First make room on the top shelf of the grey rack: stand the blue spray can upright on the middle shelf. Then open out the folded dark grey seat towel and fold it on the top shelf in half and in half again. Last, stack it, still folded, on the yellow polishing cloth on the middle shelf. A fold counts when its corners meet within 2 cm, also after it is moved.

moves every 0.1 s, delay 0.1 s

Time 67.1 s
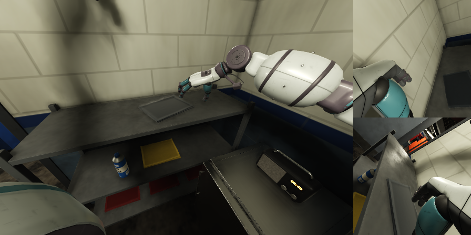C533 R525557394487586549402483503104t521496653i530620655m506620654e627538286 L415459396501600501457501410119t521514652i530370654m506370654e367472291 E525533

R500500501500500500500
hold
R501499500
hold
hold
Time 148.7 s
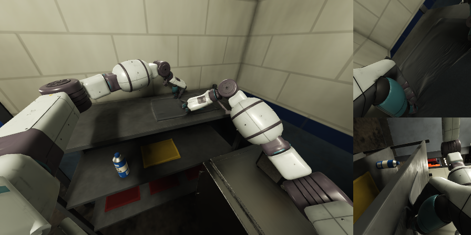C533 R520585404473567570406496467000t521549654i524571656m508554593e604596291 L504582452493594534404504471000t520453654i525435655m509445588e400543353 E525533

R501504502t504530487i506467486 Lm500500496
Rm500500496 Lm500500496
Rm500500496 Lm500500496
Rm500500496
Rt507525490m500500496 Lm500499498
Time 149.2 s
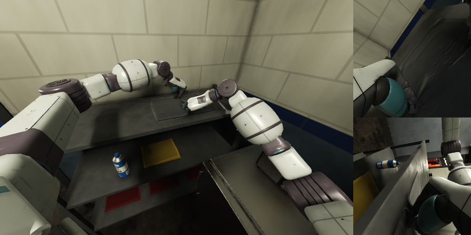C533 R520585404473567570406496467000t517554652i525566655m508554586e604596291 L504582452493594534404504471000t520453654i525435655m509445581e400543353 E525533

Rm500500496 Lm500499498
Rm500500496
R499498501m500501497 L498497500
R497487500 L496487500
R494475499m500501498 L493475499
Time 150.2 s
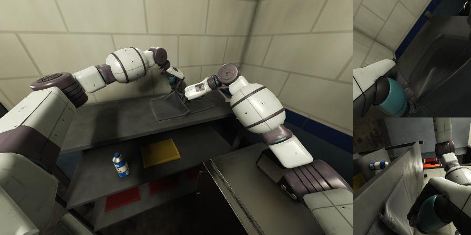C533 R515567402473566570406496468000t516556651i526565655m508556578e603587296 L499564450491594533405501470000t520453654i525435655m509444578e398536352 E525533

R482456495499502504500t507516494i502480492 L482457495497497508500e506476499
R480456493499502504500i499481492m500501498 L482456494497496508500e508475499
R480459493499502504500t503508497i495490496m500501497 L482457493497496508500e510475500
R481457493500501504500t503496501i494503501m500501497 L482456494497496508500
R483459494500501504500t506493502i498506502m500499500 L483458495497496508500
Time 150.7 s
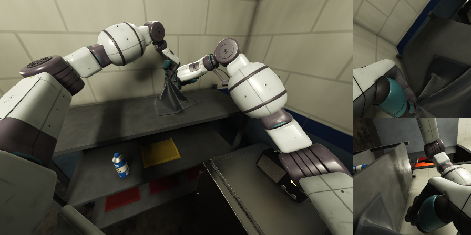C533 R505544399471566569405489471000t514560650i529558653m508557578e598576302 L489542446477593528407488464000t520453654i525435655m509444578e400524351 E525533

R484462495499502503500t507494502i500505502m500498505 L484462496498496507500
R486468496499501503500t506493502i500507502m500498509 L487468497498497506500
R489476497500501502500t506494502i500506502m500499510 L490476497499498505500
R494488498t506496501i501504501m500500505 L495487498499499503500
Rm500500501
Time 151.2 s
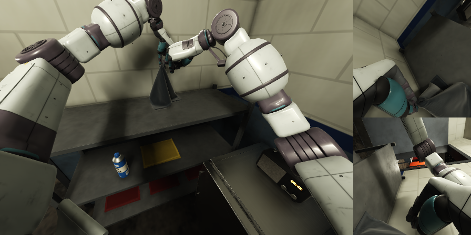C533 R497526396469565569405484473000t513556649i528560654m508554586e593565307 L480523443466591523411477460000t520453654i525435655m509444578e405514350 E525533

R501500501500500501500i501502501m500500499 L500500501500499501500
R501501501m500500499
R500500500m500500499
hold
hold
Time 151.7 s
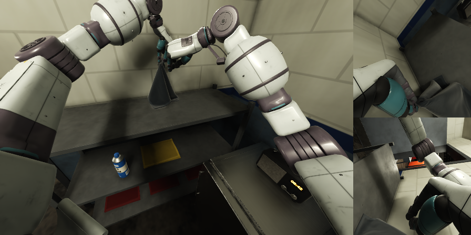C533 R496524396469565569405483473000t516553650i529564655m508554586e593565307 L479521443464591522412475459000t520453654i525435655m509444578e406513350 E525533

hold
hold
hold
Rm500500499
hold
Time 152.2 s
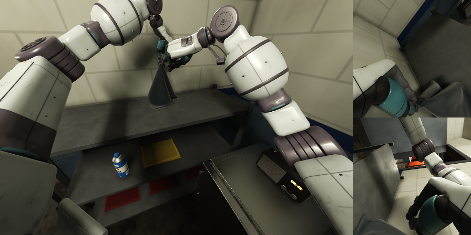C533 R496524396469565569405483473000t517553650i529564655m508554586e593565307 L479522443464591522412475459000t520453654i525435655m509444578e406513350 E525533

hold
hold
hold
hold
hold
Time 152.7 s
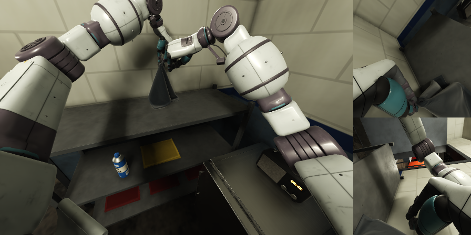C533 R496524396469565569405483473000t517553650i529564655m508554585e593565307 L479521443464591522412475459000t520453654i525435655m509444578e406513350 E525533

hold
hold
hold
hold
hold
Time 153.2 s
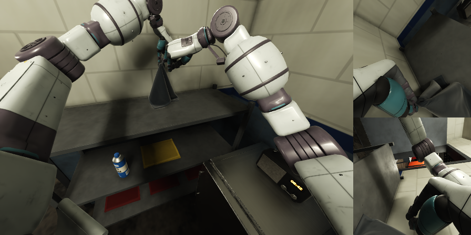C533 R496524396469565569405483473000t517553650i529564655m508554585e593565307 L479522443464591522412475459000t520453654i525435655m509444578e406513350 E525533

hold
hold
hold
hold
hold
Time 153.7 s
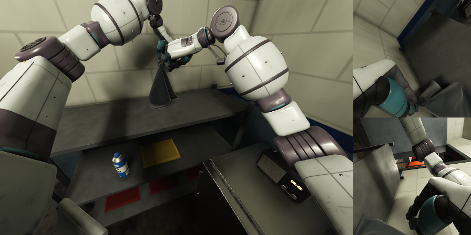C533 R496524396469565569405483473000t517553650i529564655m508554585e593565307 L479522443464591522412475459000t520453654i525435655m509444578e406513350 E525533

hold
hold
Ri500499500
hold
hold
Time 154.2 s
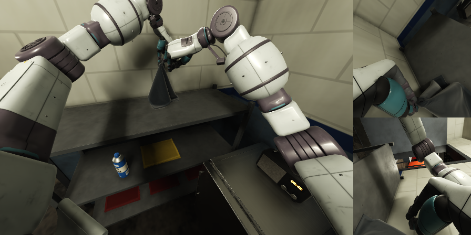C533 R496524396469565569405483473000t517553650i529564655m508554585e593565307 L479522443464591522412475459000t520453654i525435655m509444578e406513350 E525533

hold
hold
hold
Ri500501500
hold
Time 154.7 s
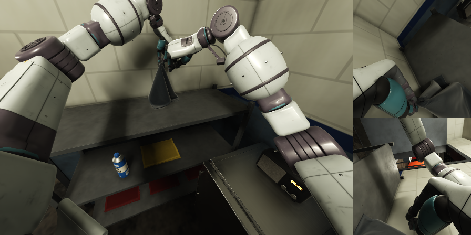C533 R496524396469565569405483473000t517552650i529563655m508554585e593565307 L479522443464591522412475459000t520453654i525435655m509444578e406513350 E525533

hold
Rt502501500
hold
Rt502501500
hold
Ri500503501
hold
Ri502503501
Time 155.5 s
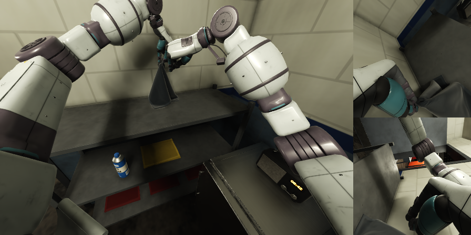C533 R496524396469565569405483473000t516551651i529562655m508554585e593565307 L479522443464591522412475459000t520453654i525435655m509444578e406513350 E525533

R501504504499502499500t501496500i501504501m500500501 L495503502e496499498
R503510510497504499500t501485502i499513503m500500504 L487507505e492502497
R505517519495508498500t501476501i498524502m500500507 L480511507e489506497
R506523526493511497500t501478501i496524501m500500506 L476513509e488508497
R507528531492513497500t502487500i497519500m500500504 L475515510e488509497
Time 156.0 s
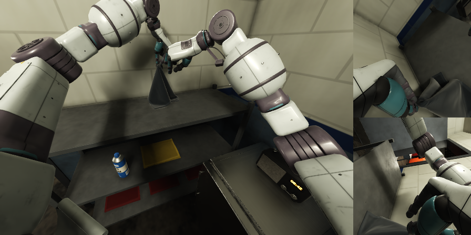C533 R498528400474568568403483480005t518539652i529575658m508554589e592564308 L475524445464591522412475459000t520453654i525435655m509444578e403514350 E525533

R508530533491514497500t502495500i498507498 L475515510e488508497
R509530533491515497500i497501498 L480512508
R510529533491515496500t501500500i497498498 L484509506
R510530533491515496500t501501501e491485506 L490505504
R509531534491515496500e493476505
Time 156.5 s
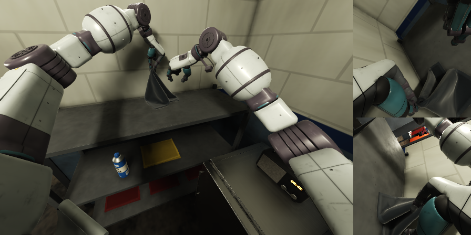C533 R503545417494580560401488507025t520526652i524590655m508554593e588561310 L463531449464591522412475459000t520453654i525435655m509444578e397518348 E525533

R506530533491515496500e491472505 L500501500
R503528531492514497500t501501501i499499500e487469506
R498528527494510498500t501501500e486473506
R495526525498505499500e486478505 L499500500
R491524522500502500500e485483505
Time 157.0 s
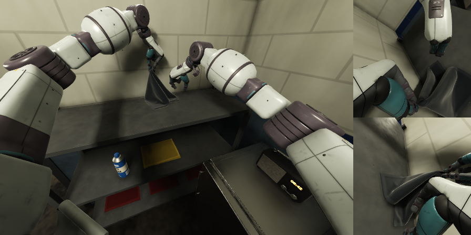C533 R507561433512588545405497532024t521527653i522589655m508554593e582547313 L462532450464591522412475459000t520453654i525435655m509444578e397518348 E525533

R488523521e482486505
R486524520e477489506
R484524519e474491506
R486520517e475492505
R488516513e478494504
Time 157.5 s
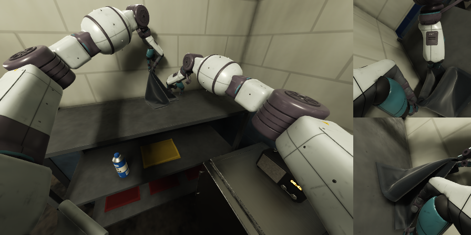C533 R500574444513589545406497533023t521528653i522589655m508554593e570540316 L462532450464591522412475459000t520453654i525435655m509444578e397518348 E525533

R493509508e486497502
Re495499501
R501500500
hold
L501499500
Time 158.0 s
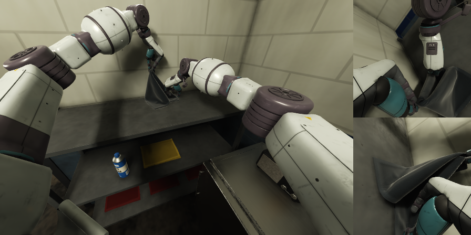C533 R497578447513588545406497533023t521528653i522589655m508554593e564539317 L462532450464591522412475459000t520453654i525435655m509444578e397519348 E525533

hold
hold
R499499500
hold
R500499500
hold
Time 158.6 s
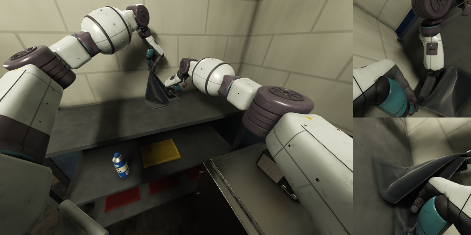C533 R497578447513588545406497533023t521528653i522589655m508554593e564538317 L462532450464591522412475459000t520453654i525435655m509444578e397518348 E525533

hold
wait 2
R499507503500501500500
R497513506500502500500
R496516507500502500500 L500500500
R496513507500502500500
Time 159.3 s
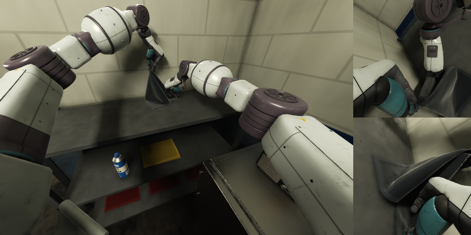C533 R497581449514588545406497535023t521528653i522589655m508554593e562540317 L462532450464591522412475459000t520453654i525435655m509444578e397518348 E525533

R498508504
hold
hold
hold
hold
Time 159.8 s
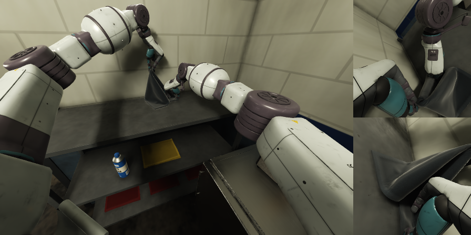C533 R496584450514588545407497536023t521528653i522589655m508554593e559542318 L462531450464591522412475459000t520453654i525435655m509444578e397518348 E525533

hold
Rt501500501
R500501500
R500504500
Rt501500500
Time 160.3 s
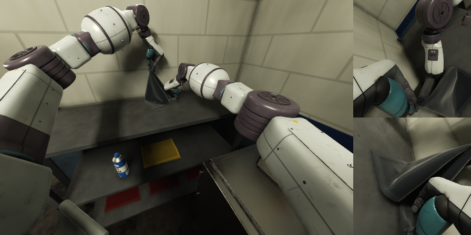C533 R496584450514588545407497536023t521528654i522589655m508554593e559542318 L462531450464591522412475459000t520453654i525435655m509444578e397518348 E525533

R500503500
hold
Ri500499499
Rt503499500
hold
R500502500t504499500
hold
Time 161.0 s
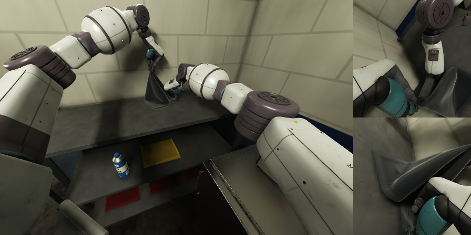C533 R496585450515588545407497536022t520528653i522588654m508554593e559542318 L463532450464591522412475459000t520453654i525435655m509444578e397518348 E525533

hold
Rt503501500
Rt502504500i500497500
Rt501504500
Rt501504500
Rt501504500i500497500
hold
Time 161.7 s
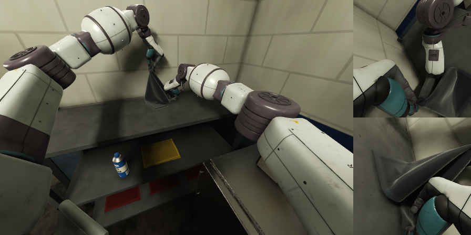C533 R496585450515588545407497536017t520532653i523585654m508554593e559542318 L462531450464591522412475459000t520453654i525435655m509444578e397518348 E525533

Rt501503500i500497500
Rt501503500i500497500
Rt501503500i500497500
Rt501503500i500496500
Rt501503500
Rt501503500i500496500
Rt501503500i500496500
Rt501503500i500495500
Rt501503500i501495500
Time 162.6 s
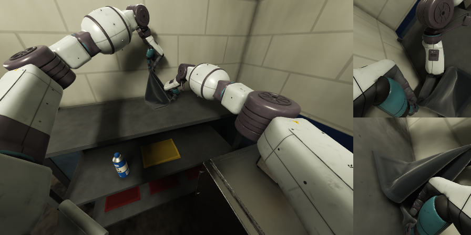C533 R496585450514588545407497536007t520538653i523579655m508554593e560542318 L462531450464591522412475459000t520453654i525435655m509444578e397518348 E525533

Rt501503500i501495500
Rt501503500i501494500
R501503501t501503501i501494500
Rt501503501i501494500
R501502501t501504500i501493500
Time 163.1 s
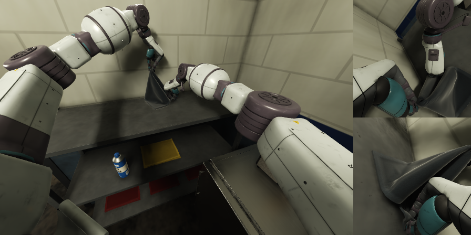C533 R496584450514588545407497536000t521543653i524572656m508554593e560542318 L462531450464591522412475459000t520453654i525435655m509444578e397518348 E525533

Rt500506500i501493500
Rt500506499i501492498
Rt500507499i500496499
Rt501507498i502491498
R500502500t502517494i503480493m500500497
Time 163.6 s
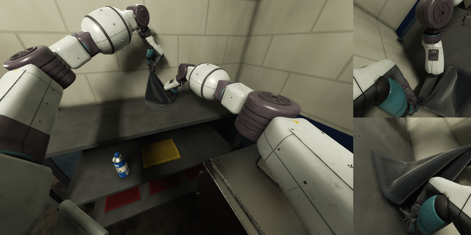C533 R496584450514588545407497536000t521546654i524569656m508554593e560542318 L462531450464591522412475459000t520453654i525435655m509444578e397518348 E525533

Rt503528489i505470487m500499496
Rt503531488i506468486
Rm500500496
Rt503530488m500500496
Rm500500496
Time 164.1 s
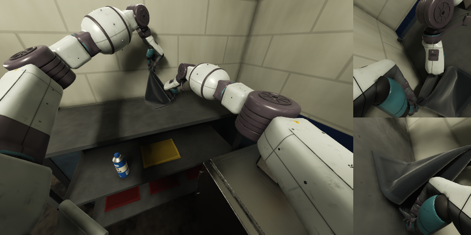C533 R496584450514588545407497536000t522546654i525567656m508554588e560542318 L462531450464591522412475459000t520453654i525435655m509444578e397518348 E525533

Rm500500496
Rm500500496
R502502500m500500496 L501500501
R510497499m500501497 L504499502
R519491498m500501498 L509497503
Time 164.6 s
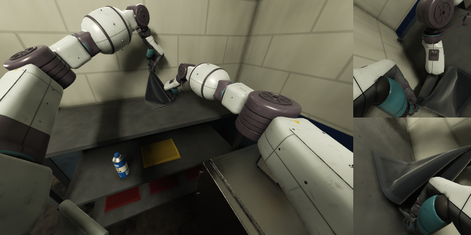C533 R496584450514588545407497536000t522546654i525567656m508554581e560542318 L463531450464591522412475459000t520453654i525435655m509444578e397518348 E525533

R527485496m500501498 L514495504
R531481494m500501498 L517494504
R533481494 L516494503
R532482495e525489494 L516495504
R531484495e524490494 L516498506
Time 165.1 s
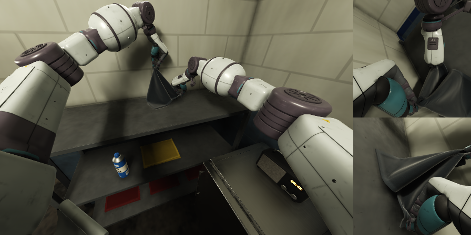C533 R511575447514588545407497536000t522546654i525567656m508555578e572539315 L470528452464591522412475459000t520453654i525435655m509444578e403516350 E525533

R533485496 L519501507500501500500
R537489497500498500500 L524504508502503497500
R541492498501496500500 L530507510504505493500e508505504
R544497498502495500500 L532511511504506491500e507509505
R543497500503495501500 L533513512504507491500e507512505
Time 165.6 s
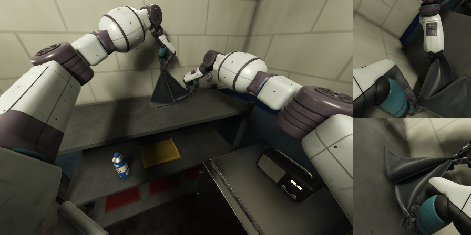C533 R530569445513588547406496533000t522546654i525567656m508555578e585537311 L483530456471592527409482462000t520453654i525435655m509444578e410517353 E525533

R543501500502494501500 L534517512505507491500e508515507
R541501501502495500500 L533516512505506491500e507515506
R532498501502496500500 L526511510504505492500
R522501499500497500500 L517510506502504495500
R510501499 L508504503502502497500
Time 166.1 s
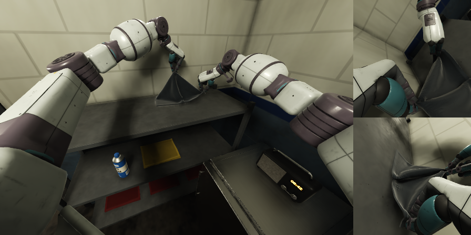C533 R550569445507586551403494524000t522546654i525567656m508555578e595540307 L499537462487593535404498472000t520453654i525435655m509444578e415523356 E525533

hold
R499501500
hold
hold
L501500500
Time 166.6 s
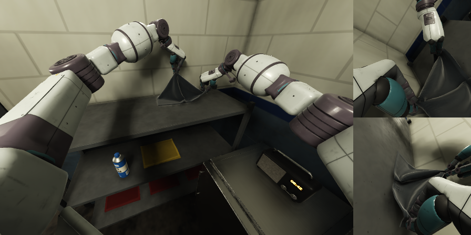C533 R552569445507586551403495523000t522546654i525567656m508555578e595541308 L501538463489593536404500473000t520453654i525435655m509444578e416524357 E525533

hold
hold
hold
hold
R508504498501500500500 L507508502499501500500
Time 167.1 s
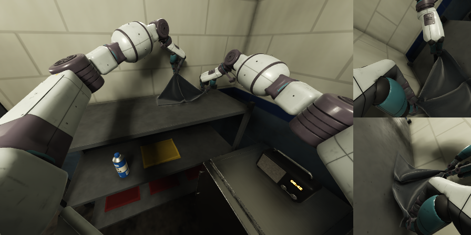C533 R552569445507586551403495523000t522546654i525567656m508555578e595541308 L501538463489593536404500473000t520453654i525435655m509444578e416524357 E525533

R517507497501499500500 L514515505499502500500
R525511495 L522523507500503500500
R528511495501498500500e518507492 L525524507
R528510494501498501500e518507491 L525526507500502500500
R528510494501498501500e516508491 L524525507500503500500
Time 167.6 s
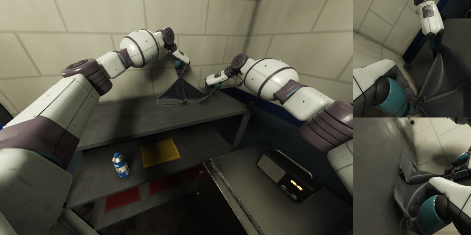C533 R562573443507585552402494521000t522546654i525567656m508555578e601544304 L510547465491593536403500476000t520453654i525435655m509444578e421528359 E525533

R527510493501498500500 L524525507500503500500
R527512493501498500500 L524526507501503500500
R527512494 L525526508501503500500e521509504
R527511495500499500500 L523525508500503500500e522507504
R521509496500498500500 L519519506500502500500
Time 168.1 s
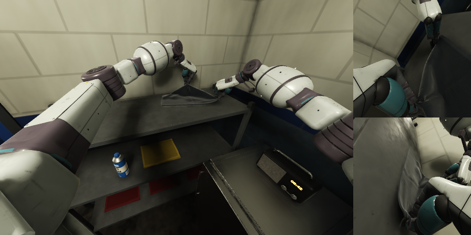C533 R576579439504584554402493518000t522546654i525567656m508555578e609549300 L523561470493593537402500481000t520453654i525435655m509444578e433533362 E525533

R515507496 L513516503
R506503498 L506507502501501500500
R501499499
hold
hold
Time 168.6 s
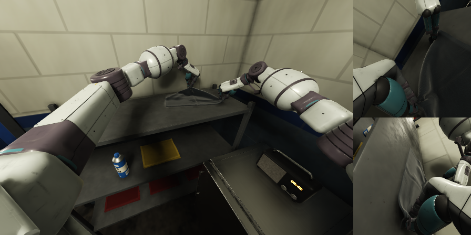C533 R581581438504584554402493517000t522546654i525567656m508555578e611551298 L528566471493593537401499483000t520453654i525435655m509444578e439535363 E525533

L501500500
R501501501501500500500
Rt502526489i505473488m500500501
Rt501509496i501494497m500499506
Rt500489499i499513499m500498510
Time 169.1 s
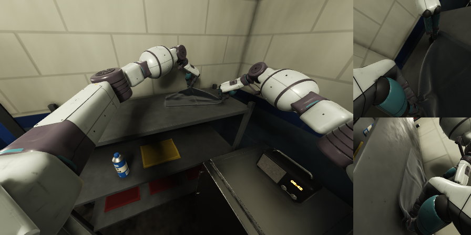C533 R581581438504584555402493517000t522546654i525568656m508555579e612551298 L528566471493593537401499483000t520453654i525435655m509444578e439536363 E525533

Rt500481500i498520500m500500508
R500500500t500479501i498521499m500501506 L500501500
Rt499488500i498512499m500502504
Rt500497500i499503499m500500503
Rm500500502
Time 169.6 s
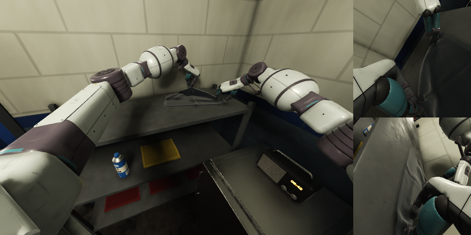C533 R581581438504584555402493517025t521527653i522589654m509555590e612551298 L528566471493593537401499483000t520453654i525435655m509444578e439536363 E525533

Rm500499502
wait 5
R498494500
R496484500
R492476500
R486475499500498500500e494483504
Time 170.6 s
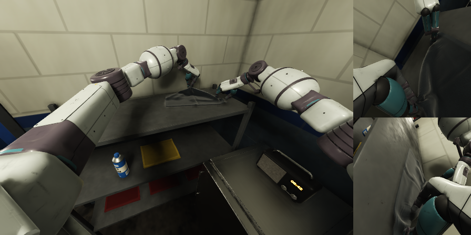C533 R581578438504583555402493517023t521527653i522589654m509554592e611550298 L528566471493593537401499483000t520453654i525435655m509444578e439536362 E525533

R475482498499495499500
R463490498500491498500
R454500497500488498500
R451503496500487498500
R453503496499488498500e479498511
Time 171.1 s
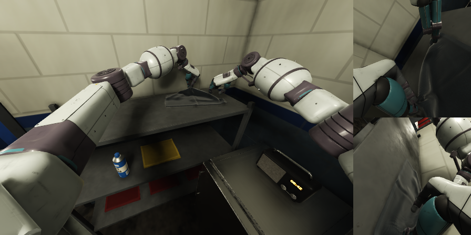C533 R565571438499583555400495505023t521527653i522589654m509554592e605545303 L528566471493593537401499483000t520453654i525435655m509444578e439536363 E525533

R456504496499489499500e479498511
R461507495500492499500e484503508
R468512496500496500500e491508504
R474513497
R480514498
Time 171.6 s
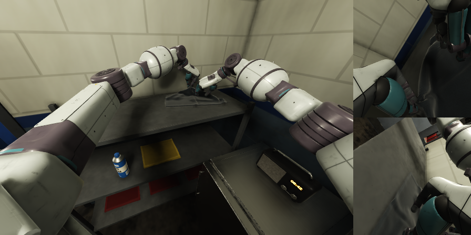C533 R543574436492584554401498489023t521528653i522589654m509554592e597546307 L528566471493593537401499483000t520453654i525435655m509444578e439536363 E525533

R486510499
hold
hold
R500500499
hold
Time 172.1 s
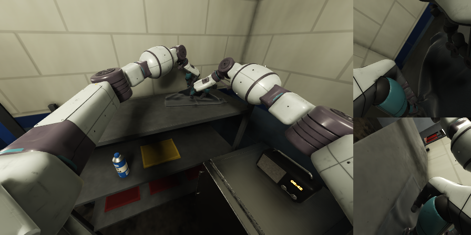C533 R537578435492584554401497488023t521528653i522589654m509554592e596549307 L528566471493593537401499483000t520453654i525435655m509444578e439536363 E525533

hold
R500507500
R500513499500500499500
R500515498
R500510498
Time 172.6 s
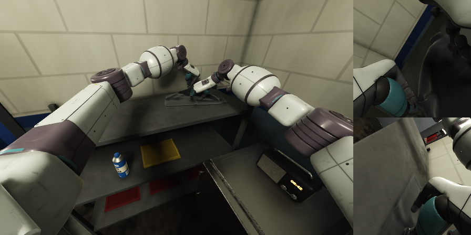C533 R537581435492584554401498488023t521528653i522589654m509554593e596551307 L528566471493593537401499483000t520453654i525435655m509444578e439536363 E525533

R500506499
hold
hold
hold
R500502500
R500505501
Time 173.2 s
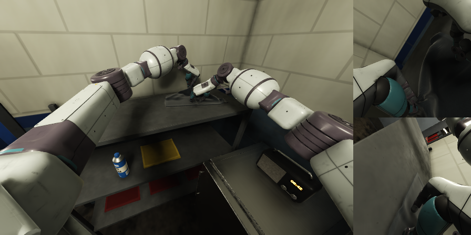C533 R537584434492584554401498488023t521528653i522589654m509554592e597553307 L528566471493593537401499483000t520453654i525435655m509444578e439536363 E525533

R500506501
R500504501t500501500
Rt501505500i500497500m500500499
R500502501t502508499i501493499m500499496
hold
